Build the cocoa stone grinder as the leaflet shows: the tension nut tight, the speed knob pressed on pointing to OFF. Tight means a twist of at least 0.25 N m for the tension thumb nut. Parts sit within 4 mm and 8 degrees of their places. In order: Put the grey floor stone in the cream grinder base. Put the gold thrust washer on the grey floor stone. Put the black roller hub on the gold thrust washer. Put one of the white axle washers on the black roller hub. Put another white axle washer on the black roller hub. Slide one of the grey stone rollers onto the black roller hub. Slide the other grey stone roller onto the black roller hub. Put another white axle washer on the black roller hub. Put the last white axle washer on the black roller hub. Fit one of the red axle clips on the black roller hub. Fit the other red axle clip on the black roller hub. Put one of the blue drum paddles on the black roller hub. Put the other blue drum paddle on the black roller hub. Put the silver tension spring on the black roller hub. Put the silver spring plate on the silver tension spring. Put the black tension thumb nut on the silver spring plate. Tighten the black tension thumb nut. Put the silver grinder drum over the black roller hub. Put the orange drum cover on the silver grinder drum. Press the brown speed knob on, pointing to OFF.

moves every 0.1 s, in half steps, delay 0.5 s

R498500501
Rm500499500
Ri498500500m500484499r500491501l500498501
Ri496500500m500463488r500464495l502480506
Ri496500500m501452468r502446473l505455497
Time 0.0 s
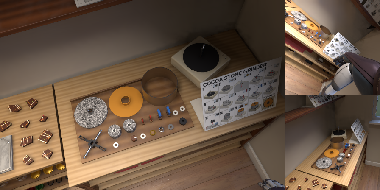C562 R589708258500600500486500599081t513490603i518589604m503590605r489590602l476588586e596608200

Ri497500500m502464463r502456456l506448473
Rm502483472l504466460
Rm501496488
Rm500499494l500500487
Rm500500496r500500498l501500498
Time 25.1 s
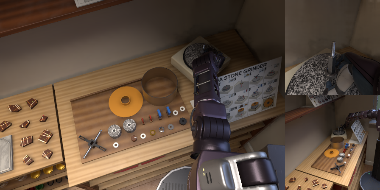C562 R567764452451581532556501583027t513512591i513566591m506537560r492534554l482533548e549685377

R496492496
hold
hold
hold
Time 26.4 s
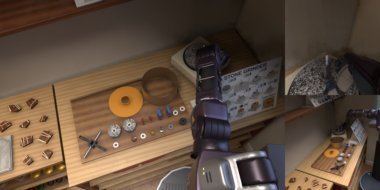C562 R570756450451581532556501583030t513510591i513569591m506536563r492534555l482533550e551674379

R488396491500494500500t500504500i500496500e520398491
R474408467500484498500t500499500i500499500e509398484
R457434442500472498500t500499500m500500501e505414482
R444464423500464498500i500501500
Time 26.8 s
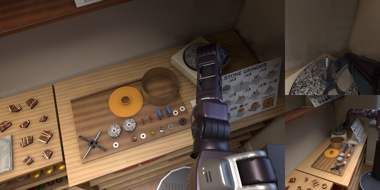C562 R570752450451581532556501583029t513511591i513569591m506536563r492534555l482533550e551671379

R440488417502460498500
R438498415502458498500
R438498415500458498500
R436498413500458500500
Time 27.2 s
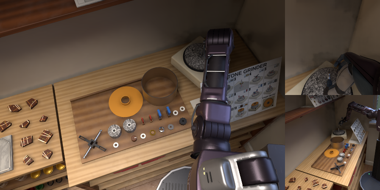C562 R567733446450581529551500586026t513513591i513566591m506536562r492534555l482533550e555650377

R436500413500458500500
R436500415500460498500
R438502417500460498500
R438502415502458498500
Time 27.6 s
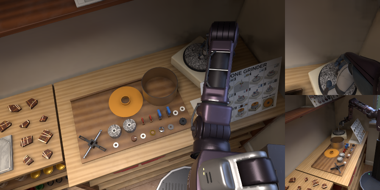C562 R555731430445582516526498597027t513512591i513567591m506536563r492534555l482533550e555639374

R438502415502458498500
R440502417500458498500
R440504419500460498500
R438502417500460498500
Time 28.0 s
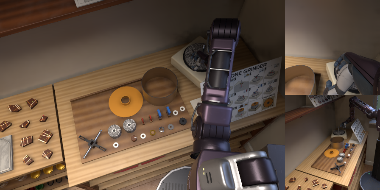C562 R543730412444583501498497600027t513512591i513567591m506536563r492534555l482533550e555634373

R436498413500460498500
R434496413500458498500
R436498415502458498500
R436498417502458498500
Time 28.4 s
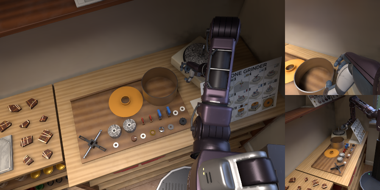C562 R531731395447584487470496595027t513512591i513567591m506536563r492534555l482533550e554632372

R436498417500460498500
R434498417500460498500
R434504417500460498500
R436520417500462498500
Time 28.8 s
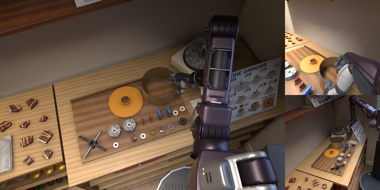C562 R520731380453585475448496585027t513512591i513567591m506536563r492534555l482533550e552630371

R441540425502466498500
R460572452500478498500
R481598479500490498500
R496612494500496500500
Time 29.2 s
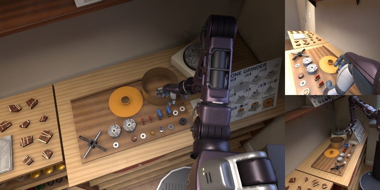C562 R507730360465586463423496564027t513512591i513567591m506536563r492534555l482533550e550630372

R502612496
R504598496
R502576496
R500540498
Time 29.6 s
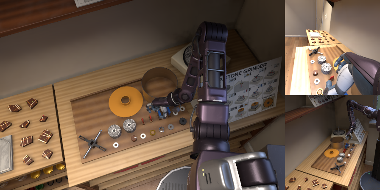C562 R497741348474586457412497547027t513512591i513567591m506536563r492534555l482533550e546642377

hold
R500500500
hold
hold
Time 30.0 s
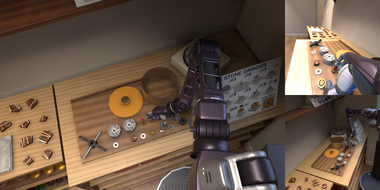C562 R498763347474586456411497546027t513512591i513567591m506536563r492534555l482533550e546665380

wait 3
R498500500
hold
R500500498
hold
hold
R489528485
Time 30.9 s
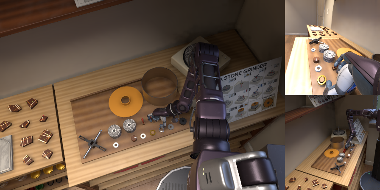C562 R498766348474586457412497547027t513512591i513567591m506536563r492534555l482533550e547670380

R479556475
R475568469
R477564471
R485552479
R492538490
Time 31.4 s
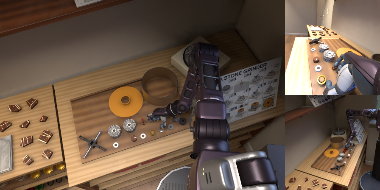C562 R498767348474587457412497546027t513512591i513567591m506536563r492534555l482533550e547670380

R498520496
hold
hold
hold
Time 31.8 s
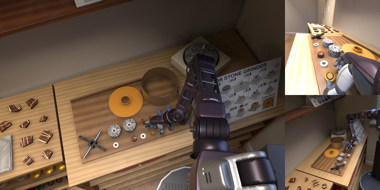C562 R493780342474586457411497546027t513512591i513567591m506536563r492534555l482533550e546685377

R500500500
R502502500
hold
hold
hold
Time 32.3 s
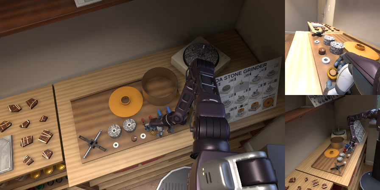C562 R493784341474586457412497547027t513512591i513567591m506536563r492534555l482533550e546690375

Rm499500500
Rt501505500i501495500
hold
hold
Ri500495500m501500500
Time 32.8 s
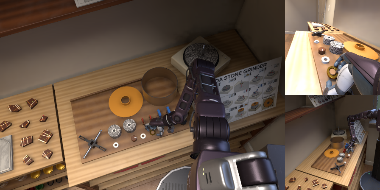C562 R493784342474586457412497547027t513512591i513567591m506536563r492534555l482533550e546690375

Rt500501500
Rt500501500i500495501
Rt500503500i500495500
Rt500504500i500501500
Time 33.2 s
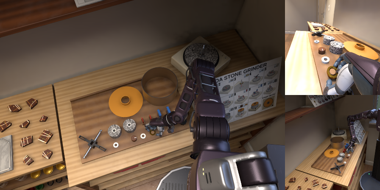C562 R493784342474587457412497547022t513515591i514563591m505536563r492534555l482533550e546690375

Rt500501499i500498499
Rt500503499i501496498m500500499r500500499l500500499
R500498498t500505498i501492497m500500497r500500497l501500498
R498482496
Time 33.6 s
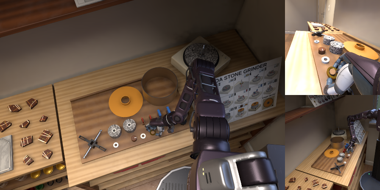C562 R493784342474586457412497547018t514517591i514559592m506536562r492534555l482533550e546690375

R498462496t500506499i501493498m500500497l501500498
R498450496t501505499m500500497r500500498l500500498
R498454496r500500498
R498470496m500500497r500500498l500500498
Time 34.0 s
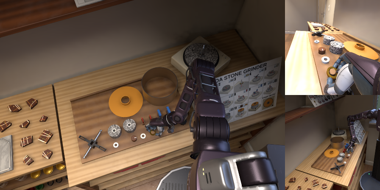C562 R493784342474586457412497547017t514518590i514558592m506536562r492534555l482533550e546690375

hold
Rt500505498m500500497r499500498l500501498
hold
hold
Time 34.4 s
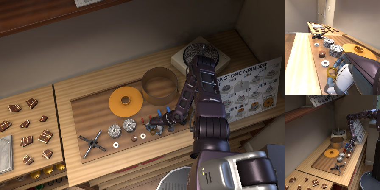C562 R493779341474587457412497547015t514519591i514557591m506536559r492534552l483533548e546685377

R515480519500510500500m500501498r500501498l500501499
R530460541500518498500
R543444558500526498500
R549436568500530498500
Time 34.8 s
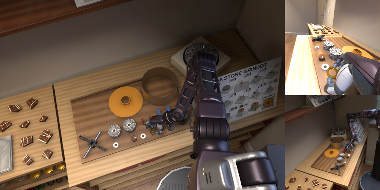C562 R493774341474586457412497547015t514519591i514557592m506537555r492534550l482533545e546682378

R551430572500532498500
R551430570500532498500
R549434568500532498500r500501499l500501499
R551434570502534498500
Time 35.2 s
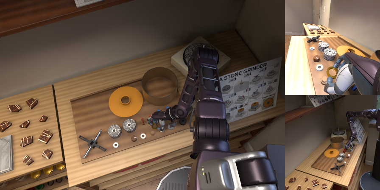C562 R496770345472587459415497552015t514519591i514558592m506537553r492534548l482535544e547676379

R551434570502534498500
R549432568500532500500
R549432568500532500500
R549436570500534498500e501434474
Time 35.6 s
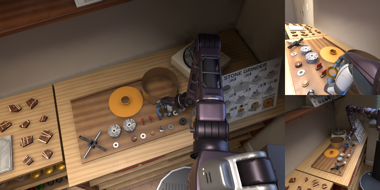C562 R507755362464587467430498571016t514519591i514558592m506537553r492535547l482535543e546658380

R553442575502536496500
R556448579502538496500
R556460581500538498500
R556472583500538498500
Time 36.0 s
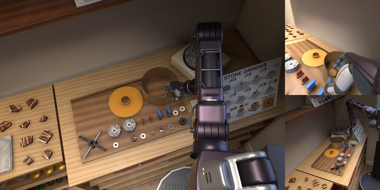C562 R517741377458588476448499586015t514519591i514558592m506537553r492535547l481536543e544641377

R558482583502538498500
R560492581502540496500
R558502581500540496500
R556512581500538496500
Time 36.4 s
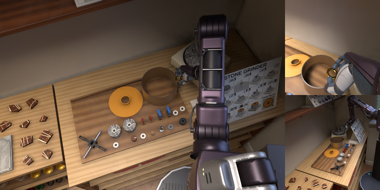C562 R527731392456588486469499595015t514520590i514558592m506537553r492535547l481536543e544629371

R554518581502538498500
R556522583502540498500
R556522583502540496500
R556522581502540496500
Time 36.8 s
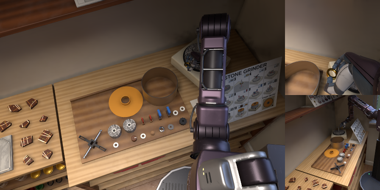C562 R540727412455589500499499600015t514520590i514558592m506537553r492535547l481536543e545627370

R554522581500540496500
R552520579500538496500
R547518568502534496500
R536516554502526496500
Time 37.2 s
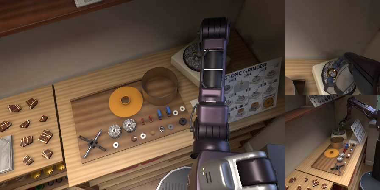C562 R552731430457589512526499597015t514520590i514558592m506537553r492535547l481536543e547634373

R519510531502516498500
R506504510500506498500
hold
R498500496
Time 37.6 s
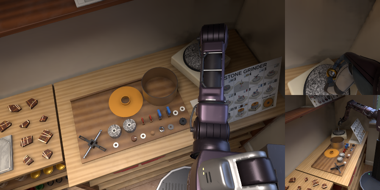C562 R563735447463590523550498586015t514520590i514558592m506537553r492535547l481536543e549644377

hold
R498510496
R496530496500500498500
R494546496
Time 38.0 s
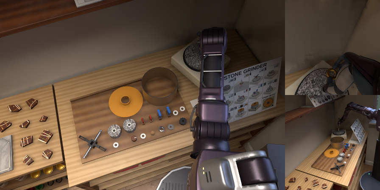C562 R567736453467590527558498581015t514520590i514558592m506537553r492535547l481536543e550650378

R494554494
R496544494
hold
R498504496
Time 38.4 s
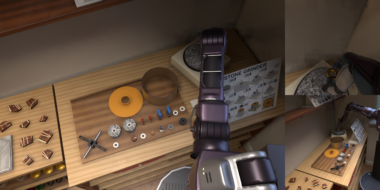C562 R567738453467591527558497581015t514520590i514558592m506537553r492535547l481536543e550651378

Rt499504499i502492497r500501500
hold
R498498498
hold
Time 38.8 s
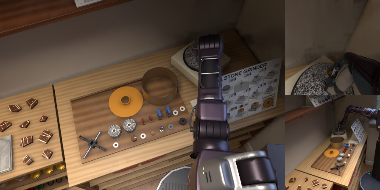C562 R566747452467591526558497581015t514520590i514558592m506537553r492535547l481536543e550659379

R498498498
R500496498
R500496500
hold
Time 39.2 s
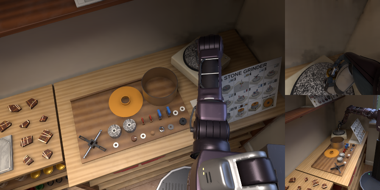C562 R566748452468591527558497581015t514520590i515557592m506537553r492536547l481536543e550660379

hold
hold
hold
hold
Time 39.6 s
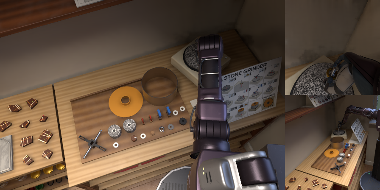C562 R567748453468591526558497581015t514520591i515557592m506537553r492536547l481536543e550660379

R496498494
hold
hold
R496498496
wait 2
R496508496498500500500
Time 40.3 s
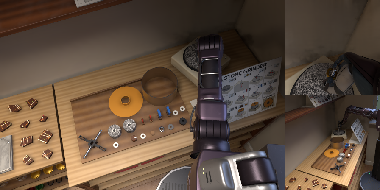C562 R567747453468591527558497581015t514520591i515557592m506537553r492536547l481536543e550660379

R496516496
hold
R498504498
hold
hold
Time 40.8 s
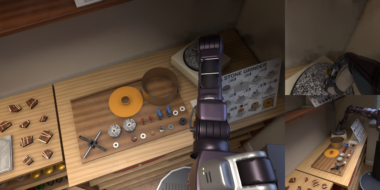C562 R567747453468591526558497581015t514520591i515557592m506537553r492536547l481536543e550660379

hold
R496516496
R496532496
R498542498
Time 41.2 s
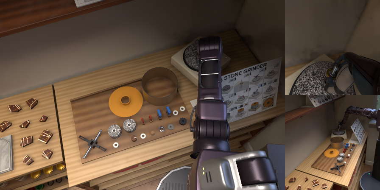C562 R567750453468591526558498581015t514520591i515557592m506537553r492536547l481536543e550662379

R498542498
R496534496
R496524496
R498512496t501504499i500493496
hold
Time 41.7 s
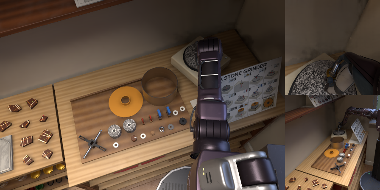C562 R566752452467591526558498581015t514520591i515557592m506537553r492536547l481536543e550666379

hold
Rt500503499i501494498
Rt500501500i501498500
R496502496t499499500i500501501
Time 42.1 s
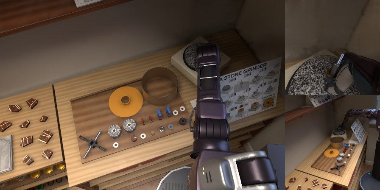C562 R566760453467591526558498581015t514520591i515557592m506537553r492536547l481536543e550673379

Rt499497500i500503500
Rt499495499i499506500
Rt499492499i499510499m500499504r500499504l500499503
Rt499494500i499507500m500498506r500499503l501498504
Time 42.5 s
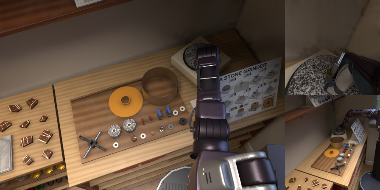C562 R566761453468591526558498581015t515520591i514557591m506537553r492536547l481536543e550674379

Rt499497500m500499507r500498506l500499503
R498496496m500500505r500500503l501499504
R502486494m500501504r500500503l500499503
R508472490r500500502
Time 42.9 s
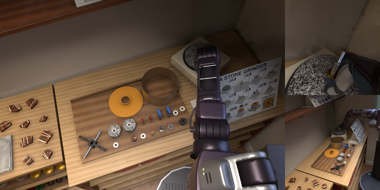C562 R566761453468591526558498581019t514517591i514560592m506537553r492536547l481536543e550674379

R517460483l500499502
R523454479r500500501
R531450475r500500501
R535450476
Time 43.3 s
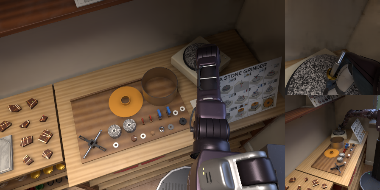C562 R566761453467591526558498581028t513511591i513567592m506536560r492534552l482534547e550674379

R525466483
Rr500499501
hold
hold
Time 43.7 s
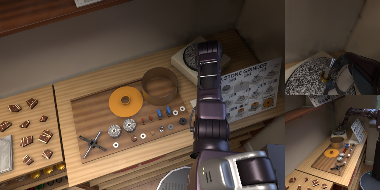C562 R569755451468591526558498581028t513511590i513567592m506537562r492534554l482533549e550666379

hold
hold
Rt501499503i499502504
Rt502494510i499509511
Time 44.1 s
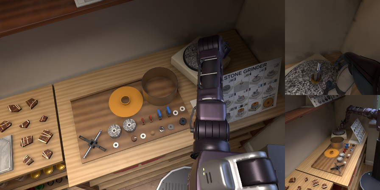C562 R576747448467591526558498581028t513511590i513567592m506537562r492534555l482532550e550661379

Rt500486513i499517512
Rt498481510i500516508
Rt500485504i501512502
Rt500491500
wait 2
